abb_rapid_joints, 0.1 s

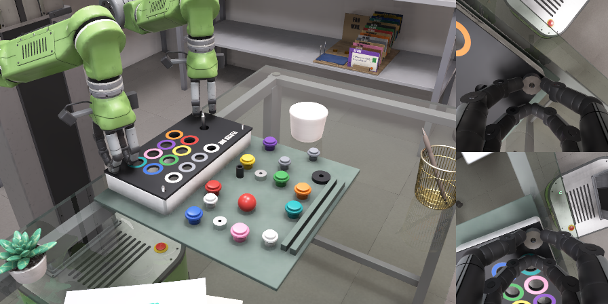R joints -16 -54 77 86 55 -141 -88, 336 -128 68, 0 -1 -100, -93 36 0, 15, tips 18 -14 145, 18 18 146, -18 4 146, -18 -6 146. L joints -12 -51 77 83 124 142 82, 349 139 67, -1 0 -100, -59 81 1, 17, tips 19 16 146, 18 -17 146, -18 -5 145, -18 4 145. Torso joints 654. Base. Camera 912 -600 551, -47 69 -55, 84 55 -2
T_ROB_R: MoveAbsJ [-15.6,-53.6,77.4,85.8,54.5,-141.4,-88.5], vmax, fine, tool0;
T_ROB_R: g_MoveTo 15.1;
T_ROB_R: Set_thumb [18.4,-13.6,145.4];
T_ROB_R: Set_index [18.4,17.6,145.6];
T_ROB_R: Set_middle [-18.4,3.5,146.2];
T_ROB_R: Set_ring [-18.4,-5.8,145.8];
T_ROB_L: MoveAbsJ [-12.3,-50.6,77.0,83.3,124.2,142.5,82.5], vmax, fine, tool0;
T_ROB_L: g_MoveTo 16.7;
T_ROB_L: Set_thumb [18.7,15.6,146.1];
T_ROB_L: Set_index [18.4,-17.1,145.6];
T_ROB_L: Set_middle [-18.4,-4.9,145.0];
T_ROB_L: Set_ring [-18.4,4.5,145.3];
Set_torso [654.2];
Set_base [0.0,0.0,0.0];

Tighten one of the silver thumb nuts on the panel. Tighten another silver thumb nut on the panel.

T_ROB_R: MoveAbsJ [-14.3,-53.4,78.7,83.2,53.5,-139.2,-69.4], vmax, fine, tool0;
T_ROB_R: g_MoveTo 0.5;
T_ROB_R: Set_thumb [18.0,10.8,132.1];
T_ROB_R: Set_index [18.4,-19.2,124.5];
T_ROB_R: Set_middle [-18.4,-32.9,119.4];
T_ROB_R: Set_ring [-18.4,30.1,120.2];
T_ROB_L: MoveAbsJ [-13.7,-52.2,80.3,79.9,127.0,138.3,64.9], vmax, fine, tool0;
T_ROB_L: g_MoveTo 2.1;
T_ROB_L: Set_thumb [18.6,-11.5,131.6];
T_ROB_L: Set_index [18.4,19.8,124.3];
T_ROB_L: Set_middle [-18.4,29.3,120.9];
T_ROB_L: Set_ring [-18.4,-29.7,120.2];
Set_torso [657.8];
Set_base [0.1,-0.1,0.0];
